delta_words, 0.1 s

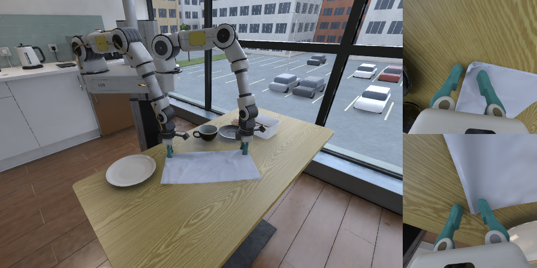R -156 522 730, 0 100 -1, 5 -1 -100, 28. L 194 522 744, 0 100 0, 4 0 -100, 28. Camera 1288, -1 50 86, 100 2 0

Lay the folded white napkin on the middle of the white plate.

R down 2 near 2 tipaway 0 close 10 L down 2 near 2 tipaway 0 close 9
